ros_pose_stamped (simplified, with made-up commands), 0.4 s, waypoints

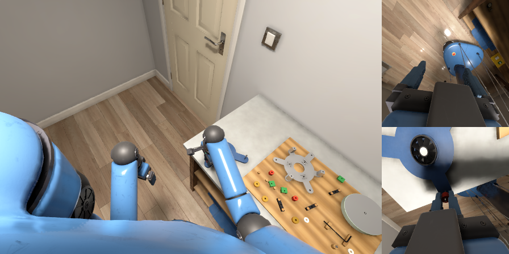R 446 48 50, 0 -1 -100, -74 -67 1, 18. L 264 287 110, 0 0 -100, 0 -100 0, 94. Base. Camera 98 22 836, 53 17 -83, 31 -95 0
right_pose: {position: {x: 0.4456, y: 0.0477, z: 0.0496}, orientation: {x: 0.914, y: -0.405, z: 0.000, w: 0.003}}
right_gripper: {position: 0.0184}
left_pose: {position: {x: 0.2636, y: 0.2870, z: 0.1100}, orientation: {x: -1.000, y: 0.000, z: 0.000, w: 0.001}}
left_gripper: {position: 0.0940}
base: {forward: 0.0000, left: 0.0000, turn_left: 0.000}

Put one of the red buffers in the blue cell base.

right_pose: {position: {x: 0.4457, y: 0.0477, z: 0.0295}, orientation: {x: 0.914, y: -0.405, z: 0.000, w: 0.002}}
right_gripper: {position: 0.0000}
left_pose: {position: {x: 0.2637, y: 0.2869, z: 0.1100}, orientation: {x: -1.000, y: 0.000, z: 0.000, w: 0.001}}
base: {forward: 0.0001, left: 0.0001, turn_left: 0.000}
